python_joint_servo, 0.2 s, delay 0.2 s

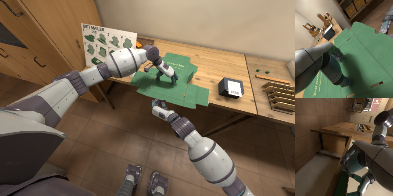R joints 25 34 -48 123 11 -29 -59, 530 44 794, 89 14 -44, -15 99 0, 0, tips 22 50 154, 30 67 155, 6 67 155. L joints 68 35 -58 90 79 -62 -53, 714 54 805, 14 -2 -99, -2 100 -2, 83, tips 21 -6 153, 29 -107 155, 6 -111 154. Torso joints 487. Base. Head 18 59. Camera 173 21 1436, 49 16 -86, 31 -95 0
right.servo_j([0.434, 0.591, -0.833, 2.150, 0.192, -0.513, -1.025])
right.gripper.move(0.000)
right.move_thumb(0.022, 0.050, 0.154)
right.move_index(0.030, 0.067, 0.155)
right.move_middle(0.006, 0.067, 0.155)
left.servo_j([1.187, 0.607, -1.006, 1.572, 1.381, -1.074, -0.928])
left.gripper.move(0.083)
left.move_thumb(0.021, -0.006, 0.153)
left.move_index(0.029, -0.107, 0.155)
left.move_middle(0.006, -0.111, 0.154)
torso.move(0.487)
base.move(0.000, 0.000, 0.000)
head.move(0.313, 1.037)

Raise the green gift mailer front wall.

right.servo_j([0.654, 0.598, -0.843, 2.175, 0.476, -0.775, -0.975])
right.move_thumb(0.025, 0.078, 0.142)
right.move_index(0.029, 0.048, 0.147)
right.move_middle(0.006, 0.055, 0.150)
left.servo_j([1.177, 0.603, -1.010, 1.559, 1.379, -1.064, -0.941])
left.gripper.move(0.085)
left.move_thumb(0.021, -0.005, 0.153)
left.move_index(0.030, -0.111, 0.155)
